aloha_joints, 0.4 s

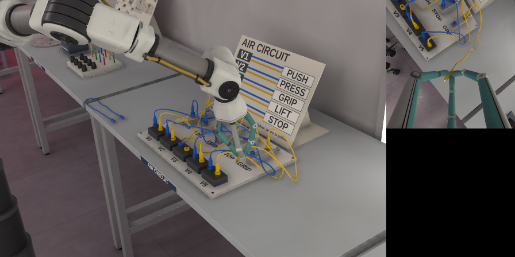R joints 54 119 -97 81 -50 43 -140, 203 -786 169, 26 -6 -96, -10 -99 4, 4, tips 0 -12 198, 6 5 197, -2 6 197. Torso joints 519. Base. Camera -893 -1239 902, 77 42 -48, 44 -90 -7
[0.934, 2.069, -1.693, 1.408, -0.881, 0.756, -2.444, 0.02, 0.000, -0.012, 0.198, 0.006, 0.005, 0.197, -0.002, 0.006, 0.197, 0.519, 0.000, 0.000, 0.000]

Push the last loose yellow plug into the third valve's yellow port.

[0.999, 2.264, -1.676, 1.799, -0.899, 0.410, -2.252, 0.19, 0.000, 0.014, 0.187, -0.022, -0.013, 0.182, 0.025, -0.014, 0.181, 0.519, 0.000, 0.000, 0.000]
